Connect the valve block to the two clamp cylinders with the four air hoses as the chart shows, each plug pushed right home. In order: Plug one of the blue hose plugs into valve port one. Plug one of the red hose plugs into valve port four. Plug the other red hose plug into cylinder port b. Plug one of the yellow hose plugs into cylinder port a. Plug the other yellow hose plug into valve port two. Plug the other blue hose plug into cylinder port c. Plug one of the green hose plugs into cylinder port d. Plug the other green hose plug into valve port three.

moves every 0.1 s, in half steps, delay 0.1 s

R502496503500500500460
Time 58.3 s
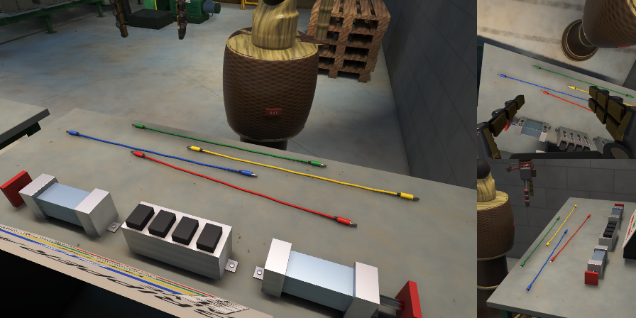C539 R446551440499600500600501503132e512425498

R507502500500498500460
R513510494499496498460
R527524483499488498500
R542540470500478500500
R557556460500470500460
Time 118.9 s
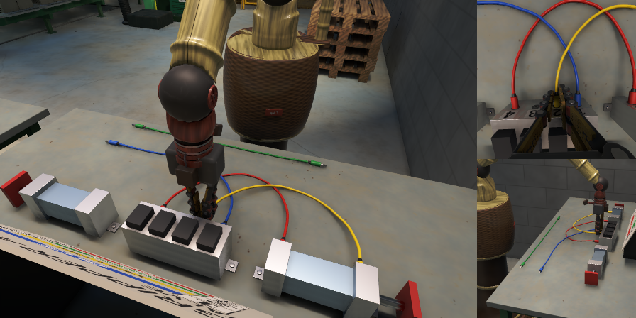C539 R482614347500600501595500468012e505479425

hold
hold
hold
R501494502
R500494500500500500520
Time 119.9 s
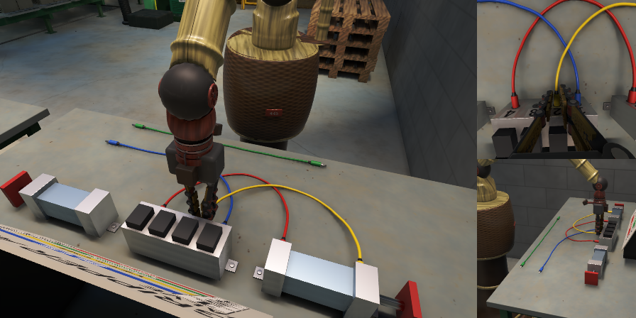C539 R481613347500600500595500469019e505478426

hold
hold
hold
hold
R503484505
R505470511500502500500
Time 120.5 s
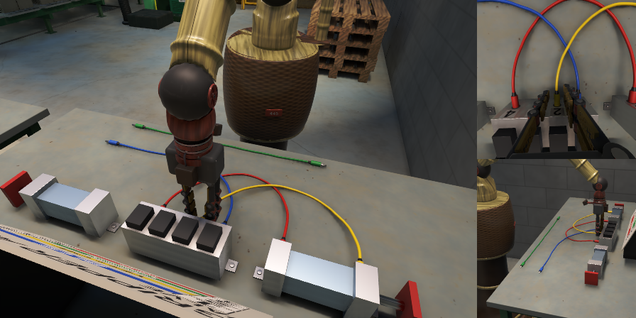C539 R481614347500600500595500468032e505478426

R509456533500508500500
R507456559500518500500
R479468581500532500500
R444482594500546500500
R418494595502550499500
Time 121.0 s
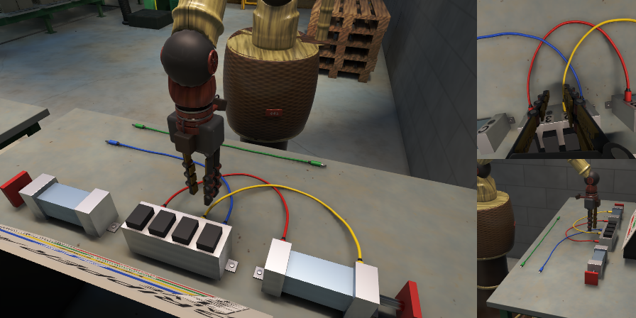C539 R479605360500600499588500452032e506467434

R408498588503548500500
R407500583503548500500
R408500585501550502500
R409498586501552502500
R409498586501550502500
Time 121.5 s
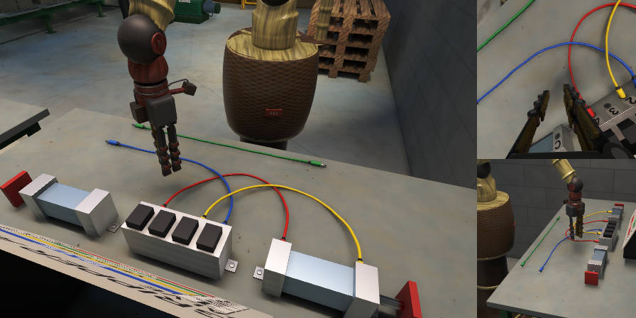C539 R455606383500600499558499418032e493461446

R408496585501550502500
R408498585501550502500
R408500585503550500500
R410500584503550500500
R411502582501548502500
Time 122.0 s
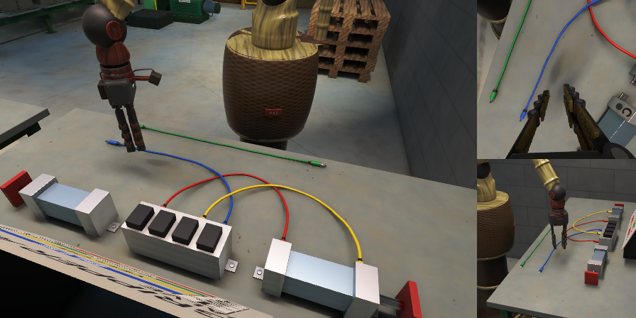C539 R430606406501600500515500401032e480460458

R416506579501546502500
R429516570501542502500
R443526555501536502500
R461530538501526502500
R476528525501518502500
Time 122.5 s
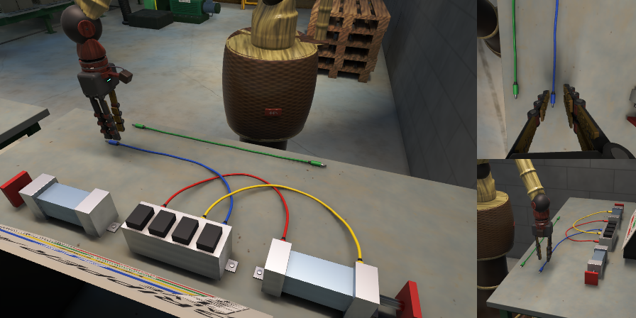C539 R411611423501600500477500403032e468463466

R489516513
R497506507
R501500504501500502500
hold
R501496502
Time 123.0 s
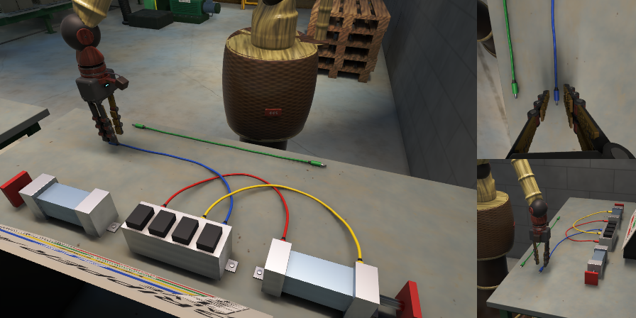C539 R408615426500600500471500404032e464467467

hold
R501498502
R502506503
R502514503500502500491
R502524503
R502526503498502501500
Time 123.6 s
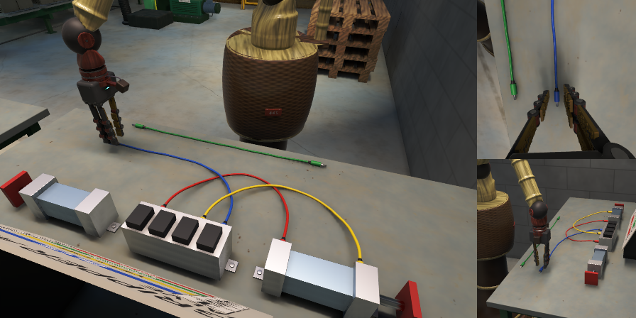C539 R408617426500600501470501404032e464468466

R502522503
R501510502
R501502502
hold
hold
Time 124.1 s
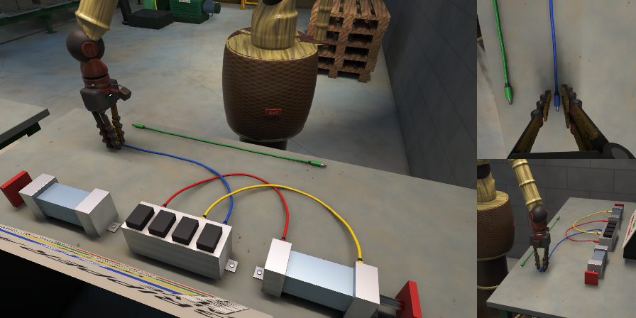C539 R408622426500600500470500405023e462471465

R501496502500500500477
hold
hold
hold
hold
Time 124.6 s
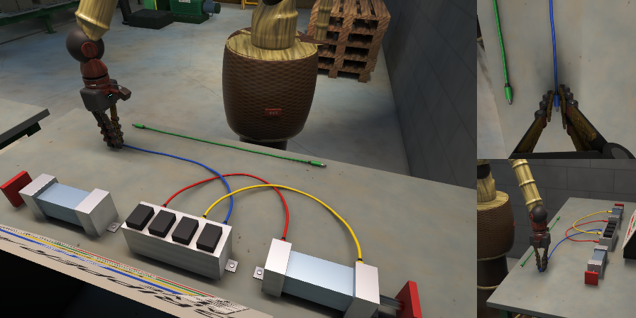C539 R408622426500600500470500405013e462471465

hold
hold
hold
R504484499
R507468495500494500500
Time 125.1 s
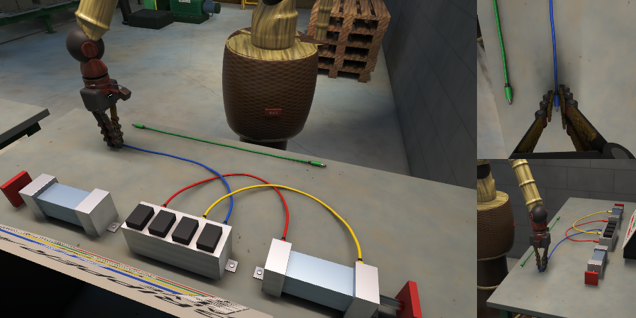C539 R408622426500600500470500405012e462471465

R509450489500478500500
R513438484500462500500
R522436465500448500500
R532442448500440500500
R539462433500436500500
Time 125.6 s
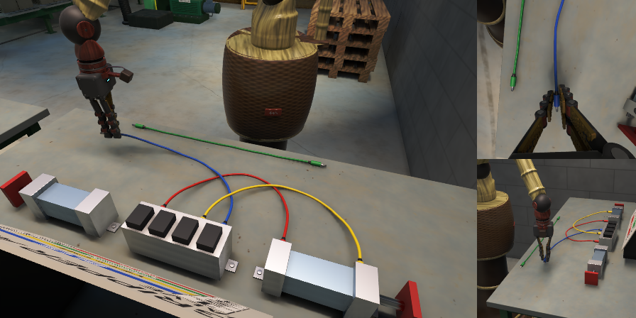C539 R412609420499600500500500400012e468464466

R543480426499436498500
R545494422499436498500
R546496423499438498500
R546496423500438500500
R546496423498438501500
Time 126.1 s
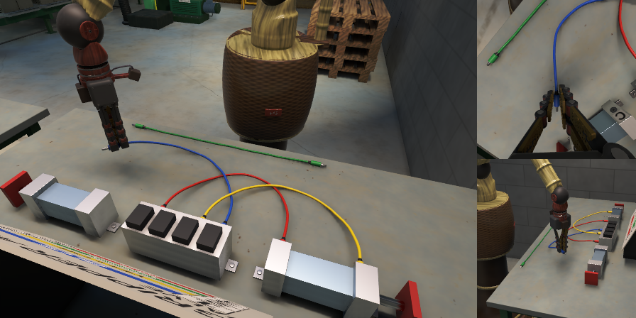C539 R423605399500600501556501417012e475464457

R543498423497436500500
R541502422497438500500
R531514429499444498500
R519522437499450498500
R506528454497468500500
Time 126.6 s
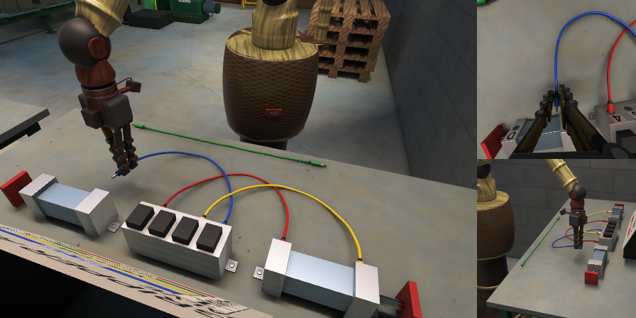C539 R432608379500600501591500459012e480470445

R498530470498486501500
R496520483
R498508494
hold
hold
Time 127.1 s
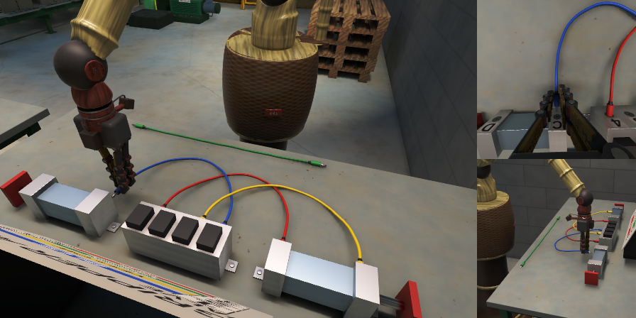C539 R432614372500600500595500469012e479478440

R501496502
hold
hold
hold
hold
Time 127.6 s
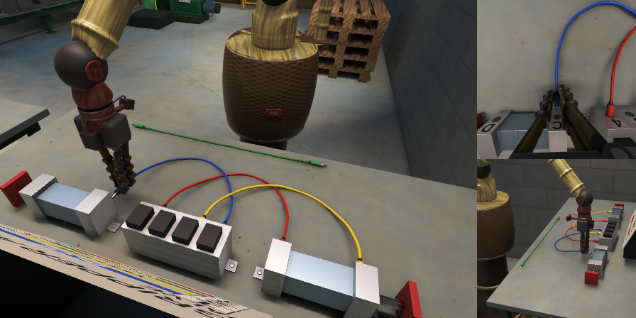C539 R432614372500600500595500468012e479478439

hold
hold
R502494503
Re497500492
hold
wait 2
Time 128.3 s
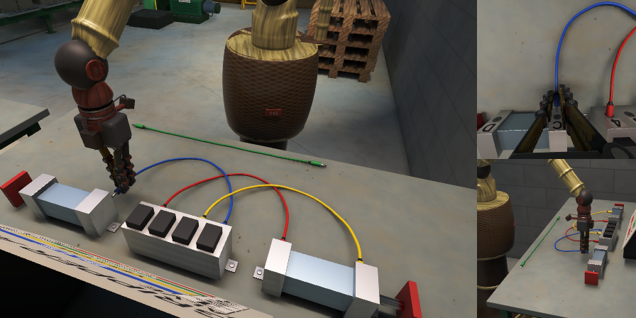C539 R432614372500600500595500468012e479477439

R504496502
hold
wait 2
R499496498
R499496496
R500496493
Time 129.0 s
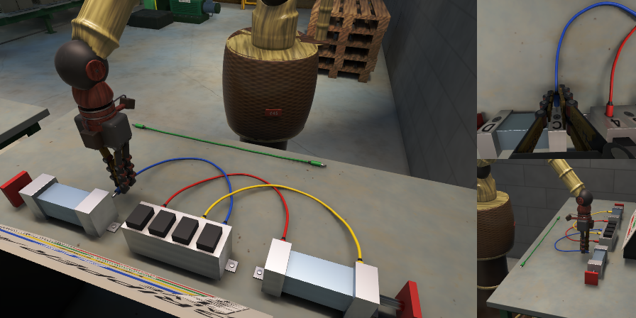C539 R432614372500600500595500468012e479478439

R500496493
R498496494
R498496494
R500496493
R500494493
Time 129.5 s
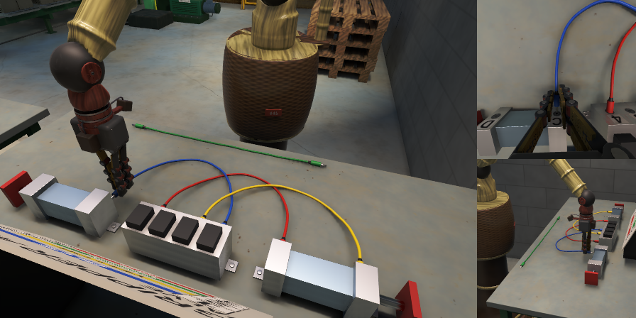C539 R431614370500600500595500468012e478479438

R498494494
R498496494
hold
hold
hold
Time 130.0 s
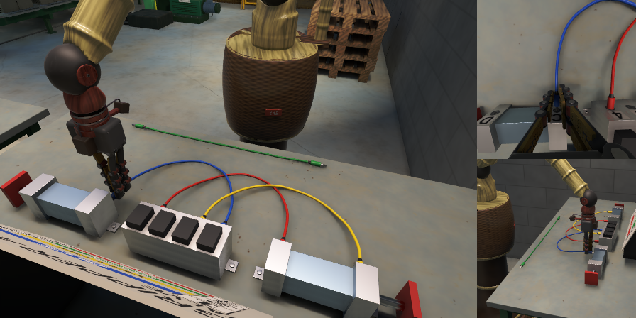C539 R430614368500600501595500468012e478481437

R500494500
R498494497
R497494492
R496494491
R495492486
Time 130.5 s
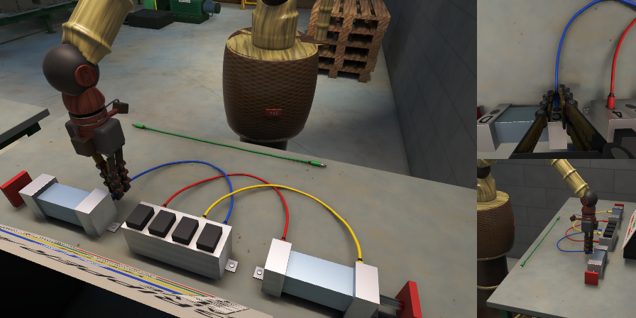C539 R430614367500600501595500469012e478482437

R495492486
R495492486
R494490485
R493490480
R491490477
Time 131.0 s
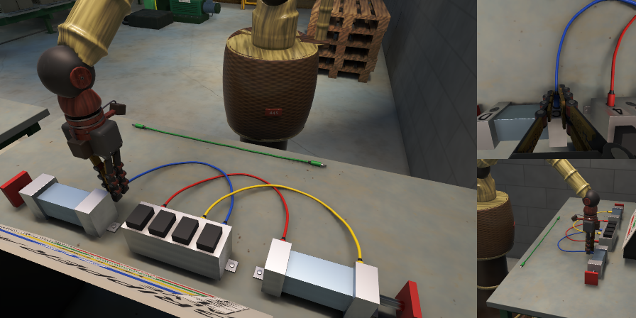C539 R429614366501600502595500469012e477484435

R491488474
R492488479
R493488480492500503500
hold
hold
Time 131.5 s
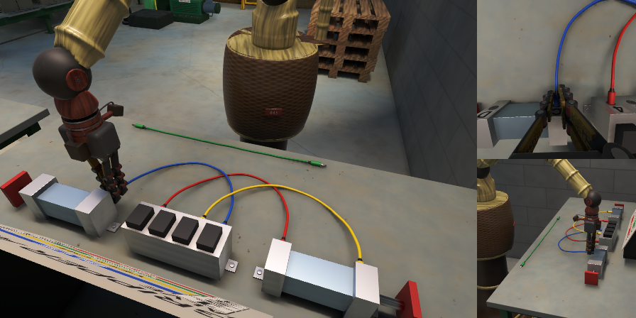C539 R429614365501600503595499469012e477486434

R497490492
R501494502
R502496506
R503496508
R503496508
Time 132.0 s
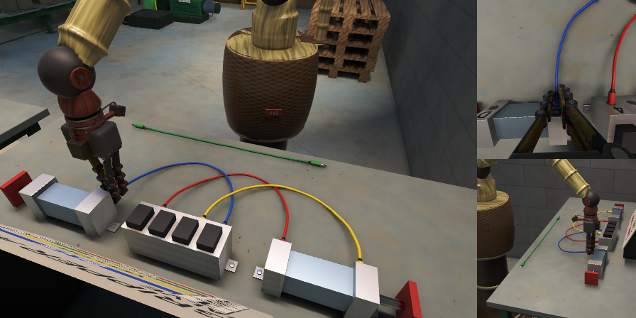C539 R429614365500600500595500469012e478484436

hold
hold
R502494503
R502492499500500500520
hold
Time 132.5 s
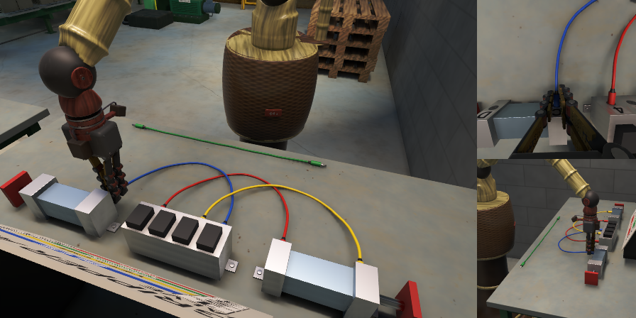C539 R429614365500600500595500469012e478482436

hold
R500492500
hold
hold
hold
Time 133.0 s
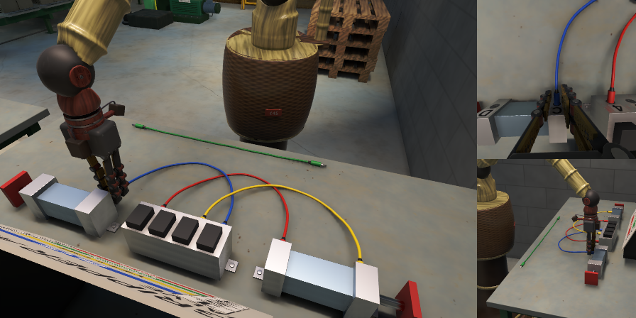C539 R429613364500600500595500469027e478483436

hold
hold
hold
R503484505
R504472509500502500500
R510458527500508500500
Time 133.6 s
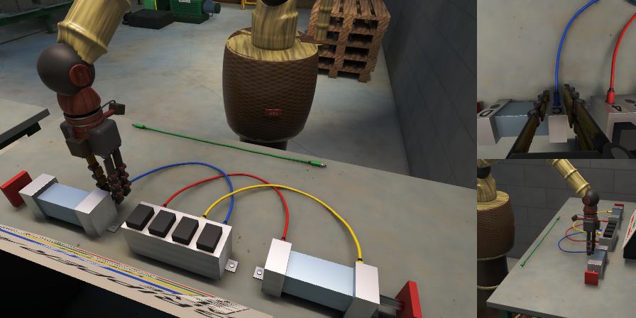C539 R429612365500600500595500469032e478482436

R515456553500518500500
R512464580500536500500
R506482601502550499500
R495494611502558499500
R489498613503560500500
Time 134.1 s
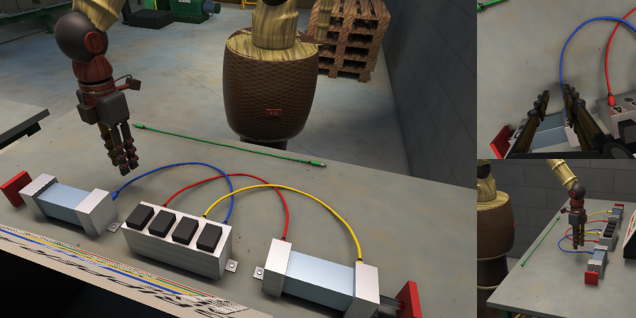C539 R431605383500600499582500442032e480469446

R487498612503560500500
R485498611502558499500
R488498611502558499500
R488498611503558500500
R487498612503558500500
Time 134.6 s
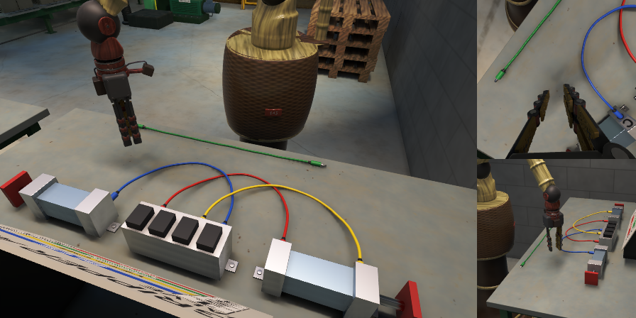C539 R427606413500600499540499408032e477459461

R487500612502558499500
R487504610500558500500
R488508601501554502500
R491518585503548500500
R493528566503540500500
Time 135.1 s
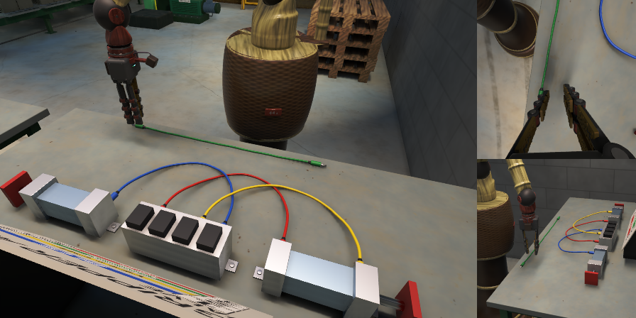C539 R423607441500600499489499401032e475454475

R495530548503530500500
R498524531503520500500
R500514517501510502500
R503506510500504500500
hold
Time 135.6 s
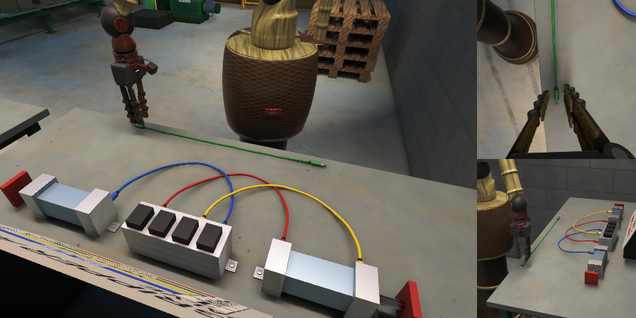C539 R422614450500600500469500405032e470456479

hold
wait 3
R501498502
hold
R503498500
hold
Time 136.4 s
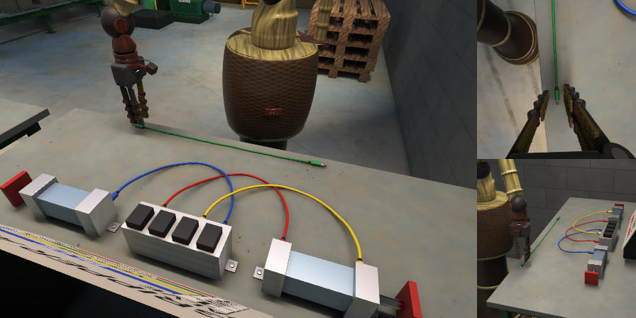C539 R421615450500600500468500405032e470457479

hold
R501506502
R503516500500500500491
R503526500
R503528500
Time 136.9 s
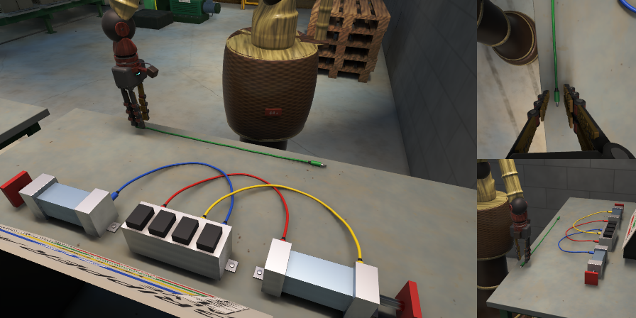C539 R422617450500600500468500405032e469458478

R503522500
R501512502
hold
hold
hold
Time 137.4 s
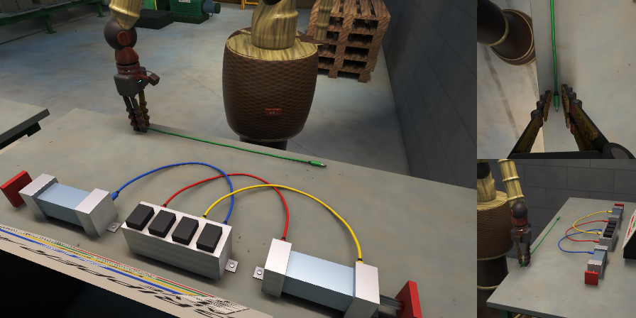C539 R422622450500600500468500405023e466462476

R501498502500502500477
Re493498493
hold
hold
hold
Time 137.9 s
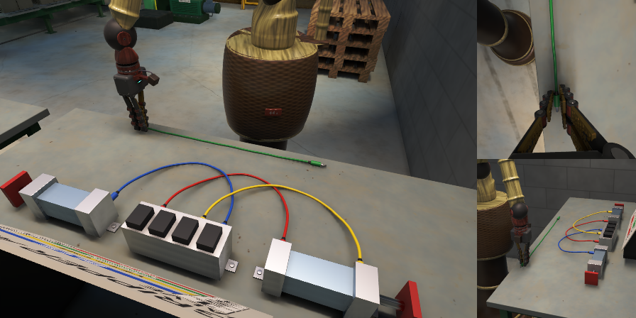C539 R422622449500600500467500405013e466462476

hold
hold
hold
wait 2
R502484499500498500500
R500468493500494500500
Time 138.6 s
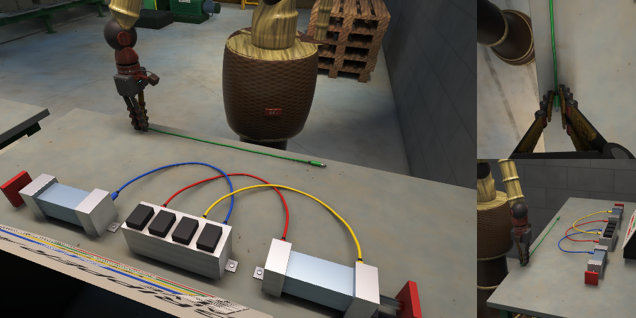C539 R422622450500600500467500405012e466462476

R497446485498478501500
R494434477500462500500
R482432454500448500500
R473444431500438500500
R468466413500436500500
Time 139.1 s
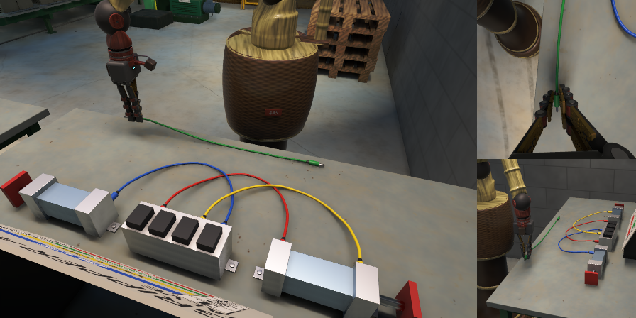C539 R420609444500600500492500400012e471455477

R465486405499436498500
R463496403499436498500
R465496405498436501500
R466496407497436502500
R465496405496436501500
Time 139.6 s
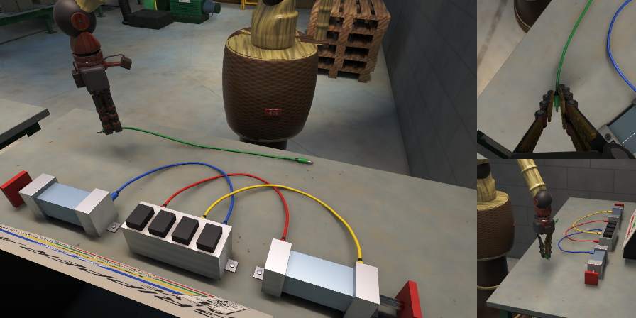C539 R410606418501600501550501413012e468463465

R465498405497436500500
R465502405498436501500
R469512414497442502500
R476522429497450502500
R484530450497468502500
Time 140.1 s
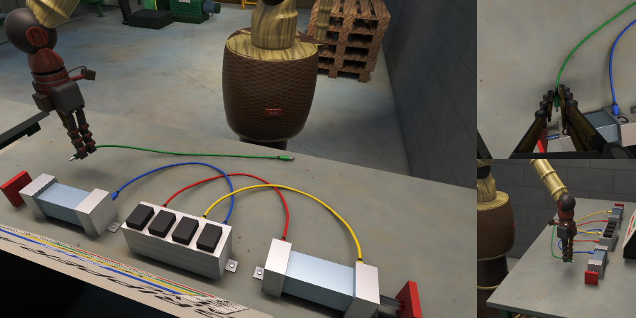C539 R400607393501600501589500454012e463477452

R489530466498486501500
R496520483498496501500
R500508493
hold
hold
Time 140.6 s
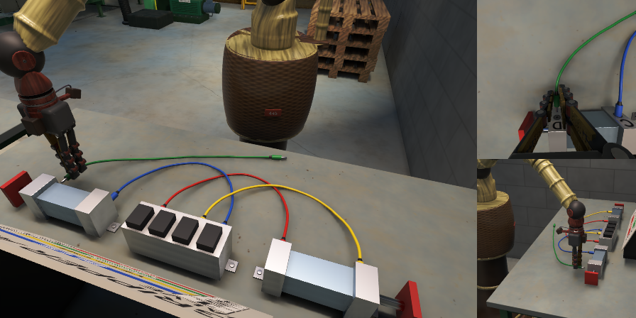C539 R397614384500600500595500469012e461487447

hold
R501498502
hold
hold
hold
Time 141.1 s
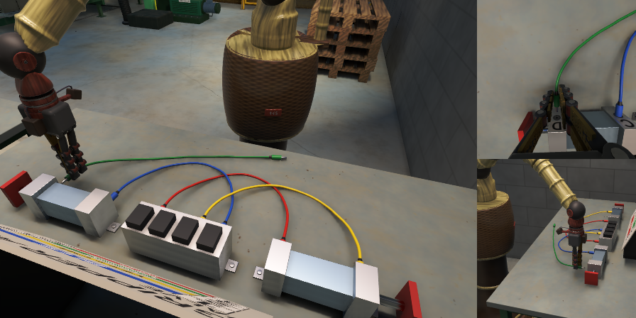C539 R397614384500600500595500469012e461488446

hold
R502494503
R502494503
R502494503
hold
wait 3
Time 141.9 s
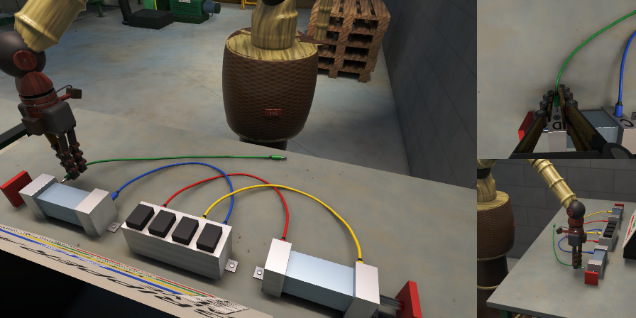C539 R397614384500600500595500469012e461487447

hold
R502496499
R499496496
R497496492
R497494492
R498494494
R501496494
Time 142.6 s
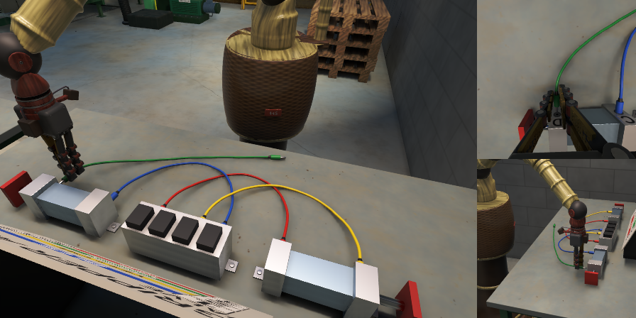C539 R396614382500600500595500469012e461489446

R500496493
R498496494
R498496494
R499496496
R500494497
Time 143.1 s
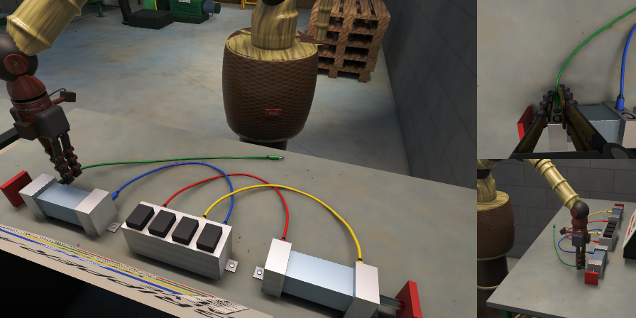C539 R396614380500600500595500469012e460491445

hold
hold
R499494498
R498494494
R496494491
R496494488
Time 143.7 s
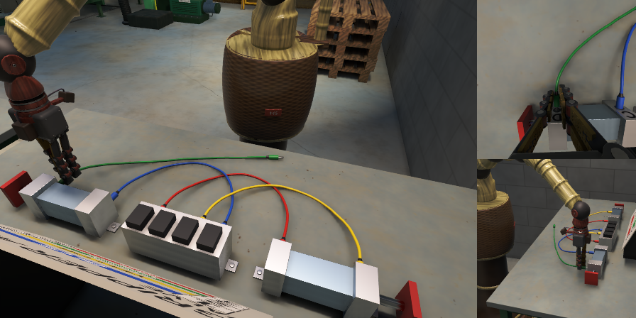C539 R395614379500600501595500469012e460492444

R495492486
R496492488
R494490485
R494490482
R492490479
